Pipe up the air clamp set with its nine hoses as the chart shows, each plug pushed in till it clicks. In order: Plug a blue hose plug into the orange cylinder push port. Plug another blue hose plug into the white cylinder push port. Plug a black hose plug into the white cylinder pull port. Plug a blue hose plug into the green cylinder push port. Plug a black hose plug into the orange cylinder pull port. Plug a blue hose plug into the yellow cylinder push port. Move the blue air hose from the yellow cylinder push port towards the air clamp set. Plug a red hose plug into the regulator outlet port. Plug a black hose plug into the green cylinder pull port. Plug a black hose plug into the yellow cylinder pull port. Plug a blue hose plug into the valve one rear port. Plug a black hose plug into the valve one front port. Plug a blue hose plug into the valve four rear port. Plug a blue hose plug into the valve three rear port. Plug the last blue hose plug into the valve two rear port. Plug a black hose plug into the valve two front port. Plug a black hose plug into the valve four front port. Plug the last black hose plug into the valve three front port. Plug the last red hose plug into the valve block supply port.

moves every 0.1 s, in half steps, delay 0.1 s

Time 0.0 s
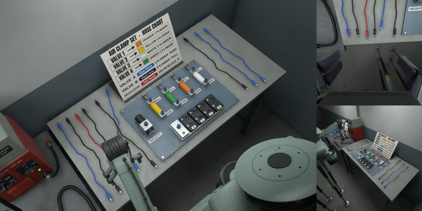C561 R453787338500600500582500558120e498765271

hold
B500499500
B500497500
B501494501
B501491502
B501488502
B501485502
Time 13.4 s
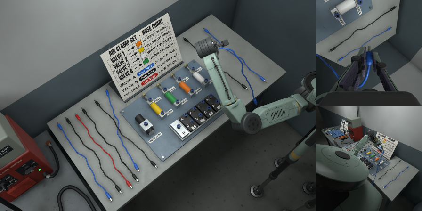C561 R550778478525578557469450581013e578786387

R453532441492484464500
R449540449492486464500e498508504
R447546457490486466500e498488506
R447552459490486466500e492492514
R450556463488486466500
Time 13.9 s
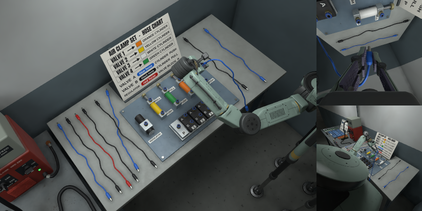C561 R538787464542571557445471578013e578788386

R452568467488486466500e482512532
R456578471488488468500e486496530
R466588476490492476500e488506524
R476592482492496486500e494526514
R488584492496498494500e498536500
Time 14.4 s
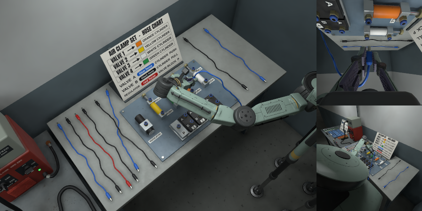C561 R526805455556562555432497573013e575789394

R496560498e504528490
R500532500
hold
R500502500
hold
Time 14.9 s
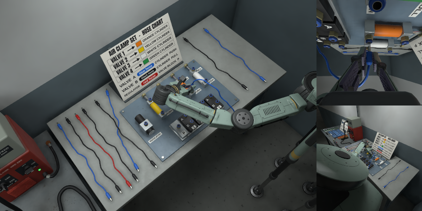C561 R524819454557562554431500572013e574795393

hold
hold
hold
hold
hold
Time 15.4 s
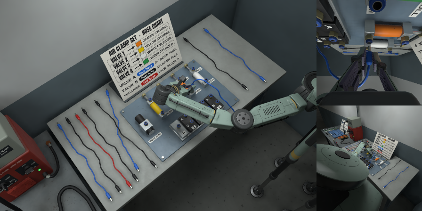C561 R524819454557562554431500572013e574795393

hold
hold
hold
hold
hold
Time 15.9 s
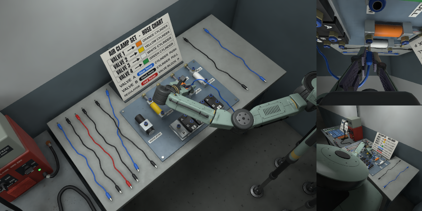C561 R524819454557562554431500572013e574795393

hold
hold
hold
hold
hold
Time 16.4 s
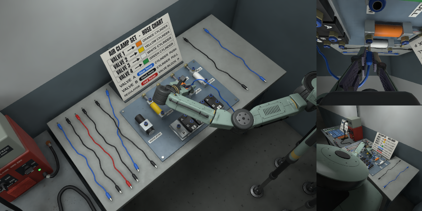C561 R524819454557562554431500572013e574795393

hold
hold
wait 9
R500502500
R500506500
R502508500498500498500
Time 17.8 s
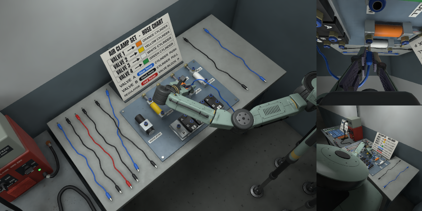C561 R524819454557562554431500572013e574796393

R502508500
R500508500
R500510500
R500510500
R500510500
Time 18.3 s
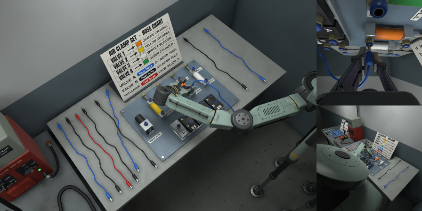C561 R524822454557562554431501572013e574797393

R500508500
R500510500
R500512500
R500514500
R500514500
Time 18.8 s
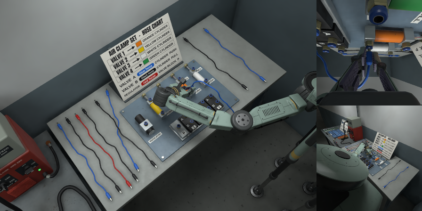C561 R524823455557562554431501572013e574798393

R500516500
R500518500
R500520500
R500518500
R500520500
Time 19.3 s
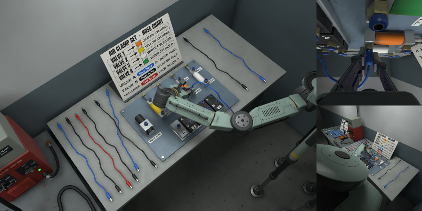C561 R524825454557561554431500572013e574799393

R500524500
R498502500498500500500
R500500500
hold
hold
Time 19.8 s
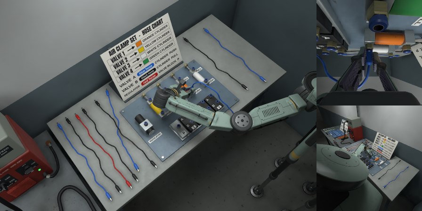C561 R524825455558561555431500573013e574800393

hold
hold
R500498498498500502500
R500496498
R500496498498500500500
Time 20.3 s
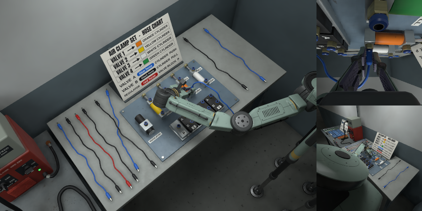C561 R524825455557561555431500572013e574800392

hold
hold
R500500500500500500500
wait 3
R500500500500500500514
R500500500500500500512
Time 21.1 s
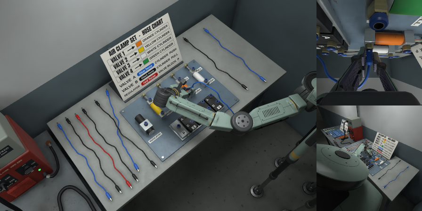C561 R524825455557562554431500572013e574799392

hold
hold
R496492494
R482478482e492476520
R474466478e490448532
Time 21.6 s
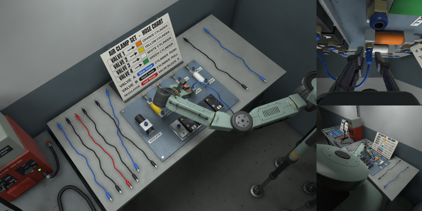C561 R524824454557562554431500572026e574799393

R478462490e490440536
R486462504500500502500e492444532
R488466510e498446534
R490466512500502502500e499440544
R496458528504504510500e506442524
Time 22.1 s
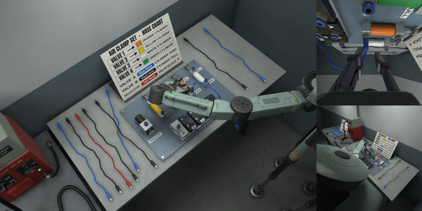C561 R519815453557562554431500572026e573785402

R507452556508506522500e514454488
R517458568510510530500e520472464
R519464568512512534500e518486460
R519470564512512536500e514498462
R521472562512514534500e510506472
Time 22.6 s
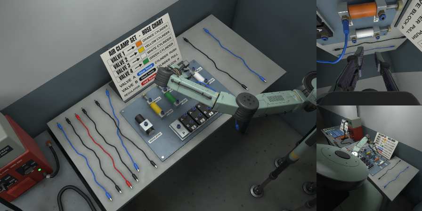C561 R522804466548568555439481577026e576775400

R523472564510514534500e506508480
R521474564510514534500e506502486
R521476564508514536500e506492492
R521480562506514536500e500500498
R523482566506516536500e496504504
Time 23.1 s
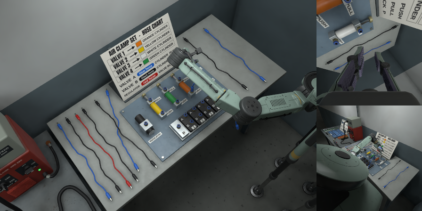C561 R528797485530577557462455581026e577775395

R523486568506516534500
R523490566504516534500
R525494568502518534500
R525496568500518536500e500482518
R525502568500518534500e500478520
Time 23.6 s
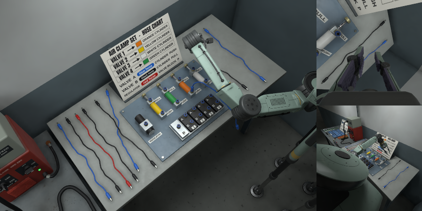C561 R535794502514581556491444583026e576774398

R525506566500518534500
R525508566498518534500
R523512564496516534500
R525516566496518534500
R525520564494518532500e490502538
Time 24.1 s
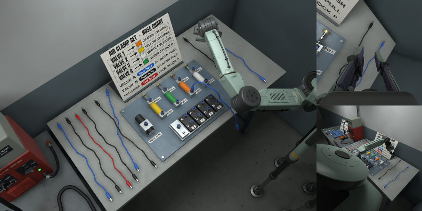C561 R541796518498584554520447582026e576769405

R525522564492518532500e491504542
R525522564492518532500
R525522562492518532500e493502550
R525522564490518532500e493504556
R525524564488518532500e493506560
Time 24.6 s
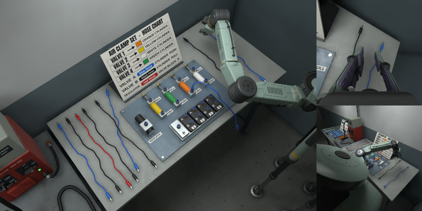C561 R548802537481584551550464579026e574769417

R525522564488518534500e493512566
R525524562486518532500e499508566
R523528562484516530500
R523528564484516530500
R521532560484518530500e505514572
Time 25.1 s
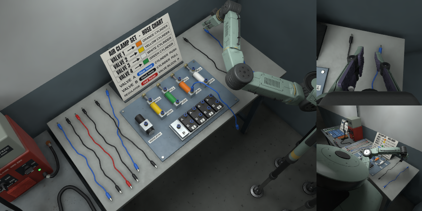C561 R555809554464582545569491572026e574770435

R519538558482518530500e505524572
R515554558482516528500e511518574
R515568560484512524500e515520572
R507574548490508518500e511528558
R498574530494504508500e504530534
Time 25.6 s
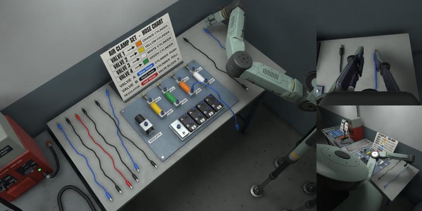C561 R559820568451578539577518561026e577774454

R494552510498502502500
R498524502
hold
hold
hold
hold
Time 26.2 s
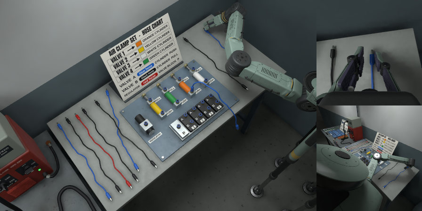C561 R559831572449577539578522559026e578779459

hold
R498502500
hold
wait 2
R502514502
R502530502
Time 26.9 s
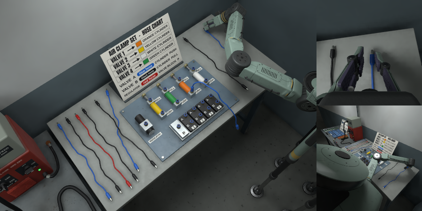C561 R559832572449577539578522559026e577779459

R502536502
R500532500
R502524500
R500516500
R500508500e500500500
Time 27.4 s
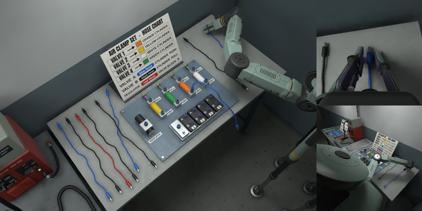C561 R559839572449577539578522559026e577783460

Re502492502
hold
R500500500500500500474
hold
hold
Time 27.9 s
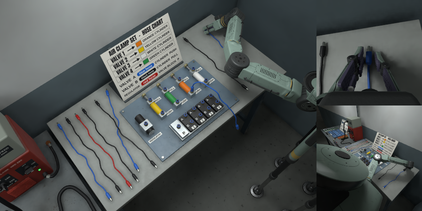C561 R559841572449577539578522559026e577783460

hold
hold
hold
hold
hold
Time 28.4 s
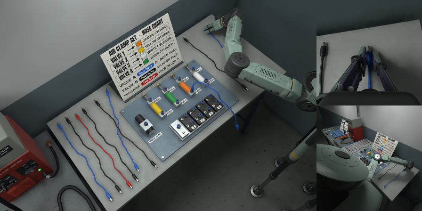C561 R559840572449577539578522559014e577783460

hold
hold
R504476496
R508448492
R510418482496504504500
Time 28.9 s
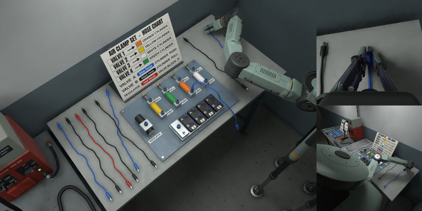C561 R560839572449577539578522559013e577782459

R512408476490508506500e510442484
R514410466482512510500e510450484
R513418458474516514500e504472484
R513428452472518516500e500486484
R511436448470518516500e500484482
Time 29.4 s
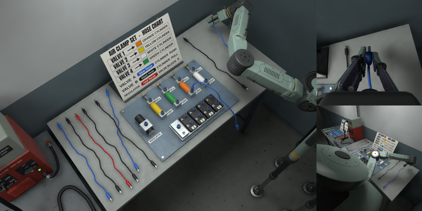C561 R563817564446577535580535548013e578771454

R511442442470520516500e498488480
R511446438468520514500e498484474
R511454434468518512500
R511458432468518512500
R511462432468520512500
